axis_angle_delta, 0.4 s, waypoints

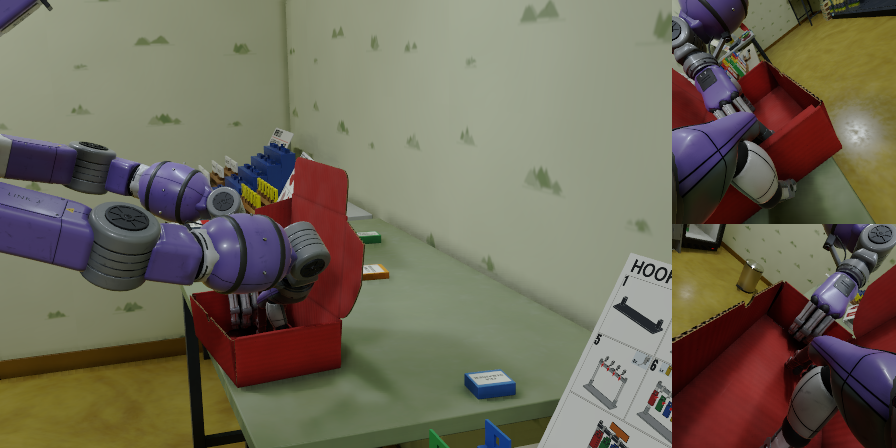R 606 -33 815, 1 3 -100, -14 99 2, 96, tips 15 -10 123, 21 106 124, 4 106 125, -13 106 122. L 566 127 818, 0 -2 -100, -4 100 -2, 16, tips 15 -34 123, 21 -66 124, 4 -66 124, -12 -64 121. Base. Camera 344 -1296 1305, 28 94 -21, 96 -29 -3

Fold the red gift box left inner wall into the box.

right position: -0.3 -0.3 -1.3; rotation: -0.93 0.26 0.25 2.3; gripper: 8.6; thumb: -0.1 0.3 0.1; index: 0.0 0.0 0.0; middle: 0.2 -0.8 0.2; ring: 0.0 0.0 0.0
left position: 0.1 0.0 0.1; rotation: -1.00 -0.05 0.01 13.5; gripper: 0.0; thumb: 0.3 -3.1 -1.4; index: -0.1 1.8 -0.5; middle: 0.0 1.0 -0.2; ring: 0.0 0.5 -0.1
base: 0.0 0.0 0.0
